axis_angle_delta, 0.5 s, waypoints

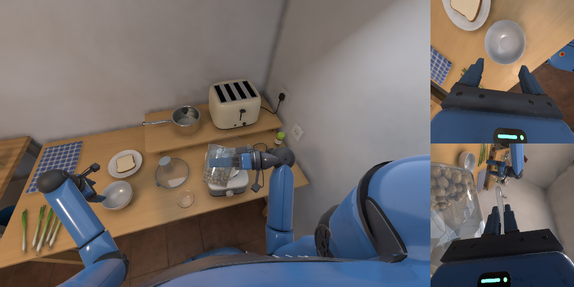R 394 -88 421, 27 95 -17, -51 29 81, 13. L 504 406 213, 25 0 -97, -84 -50 -22, 77. Base. Camera 103 -19 915, 59 -15 -79, -25 -97 0

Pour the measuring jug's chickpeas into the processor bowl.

right position: 1.1 -0.7 0.4; rotation: 0.45 0.88 -0.16 5.4; gripper: 0.0
left position: 0.0 0.0 0.0
base: 0.0 0.0 0.0
